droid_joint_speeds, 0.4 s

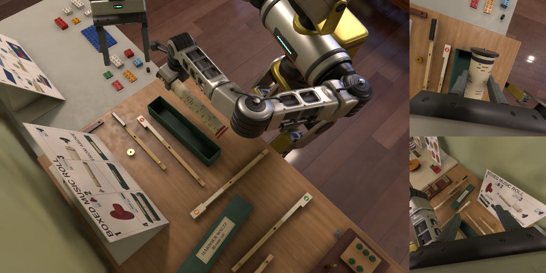R joints 118 20 -84 54 -53 79 -31, 557 -22 1252, 21 68 -71, 96 -29 0, 78. L joints 100 -2 -96 82 -83 72 14, 414 -133 953, 8 -20 -98, -94 -35 0, 42. Torso joints 376. Base. Camera 622 478 1805, -22 -40 -89, -90 43 3

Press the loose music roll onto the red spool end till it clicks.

[0.00, 0.00, 0.00, 0.00, 0.00, 0.00, 0.00, 0.29, -0.01, -0.03, -0.01, 0.00, 0.00, 0.01, 0.03, 0.71, 0.000, 0.000, 0.000, 0.000]
